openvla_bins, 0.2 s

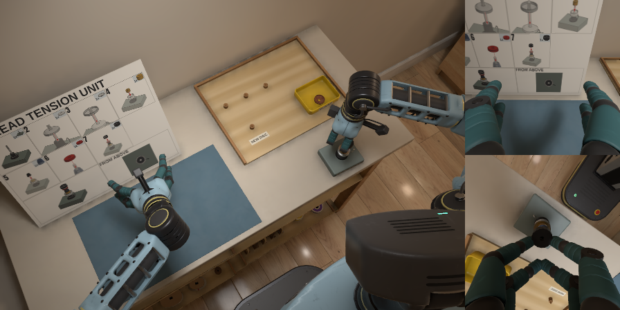R 281 -43 1079, 0 42 91, -44 81 -38, 18, tips 18 -18 130, 19 17 130, -19 3 127, -19 -6 127. L -218 53 979, -42 -41 81, 86 -46 21, 112, tips 19 66 131, 19 -66 131, -19 -66 131, -19 66 131. Base. Camera 1062, 0 -42 -91

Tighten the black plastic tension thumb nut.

128 128 128 128 130 132 7 128 128 128 128 128 128 128 128 128 128 128 128 128 128 128 128 128 128 255 128 128 128 128 128 128 128 128 128 128 128 128 128 128 128
